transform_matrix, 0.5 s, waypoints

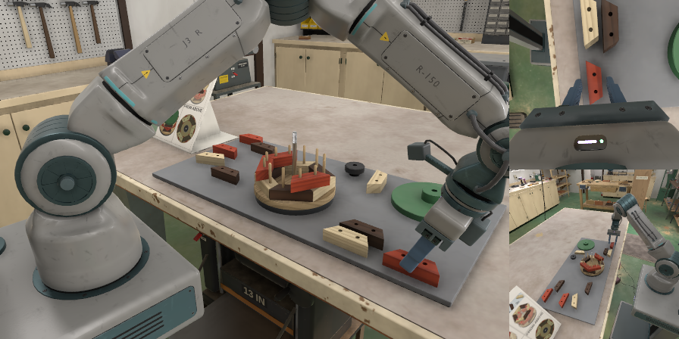R 451 -307 48, -6 39 -92, 99 14 0, 46. Base. Camera -54 -531 426, 58 70 -41, 76 -65 -4
matrix: -0.128 0.990 -0.055 0.451 0.910 0.140 0.391 -0.307 0.394 0.000 -0.919 0.048; gripper: 0.046
base: 0.000 0.000 0.000

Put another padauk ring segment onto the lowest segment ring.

matrix: -0.129 0.990 -0.058 0.451 0.910 0.141 0.391 -0.307 0.395 -0.002 -0.919 0.032; gripper: 0.018
